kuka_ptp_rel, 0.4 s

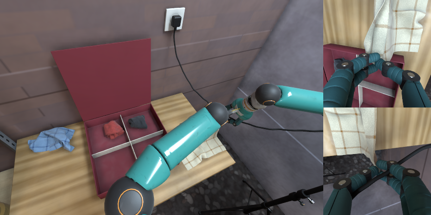R joints 130 72 -82 102 91 -81 58, 599 -186 891, 31 1 -95, 95 3 31, 0, tips 0 -6 144, 12 7 146, -12 6 146. L joints 131 48 -78 93 87 -88 76, 589 35 889, 31 1 -95, -95 -3 -31, 0, tips 0 4 143, 12 -3 145, -12 -5 145. Torso joints 306. Base. Camera 337 305 1447, 57 -32 -75, -40 -91 8

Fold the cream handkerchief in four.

L: PTP_REL {A1 0.09, A2 0.00, A3 0.08, A4 0.03, A5 0.08, A6 -0.11, A7 0.04}
L: GRIP(0.1)
